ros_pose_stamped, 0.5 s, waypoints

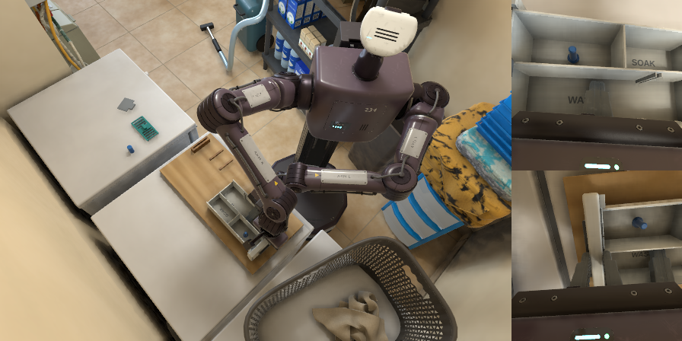R 483 -239 88, 0 0 -100, -67 -74 0, 18. L 400 -308 41, 35 -49 -80, -71 -69 11, 0. Base. Camera 755 -295 1149, -44 0 -90, -7 100 3
right_pose: {position: {x: 0.4831, y: -0.2392, z: 0.0881}, orientation: {x: -0.934, y: 0.357, z: 0.002, w: 0.002}}
right_gripper: {position: 0.0176}
left_pose: {position: {x: 0.3995, y: -0.3083, z: 0.0406}, orientation: {x: 0.879, y: -0.353, z: 0.270, w: 0.170}}
left_gripper: {position: 0.0000}
base: {forward: 0.0000, left: 0.0000, turn_left: 0.000}

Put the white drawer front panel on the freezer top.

right_pose: {position: {x: 0.4843, y: -0.2402, z: 0.0934}, orientation: {x: -0.934, y: 0.357, z: 0.002, w: 0.002}}
right_gripper: {position: 0.0000}
left_pose: {position: {x: 0.4003, y: -0.3078, z: 0.0318}, orientation: {x: 0.881, y: -0.354, z: 0.264, w: 0.168}}
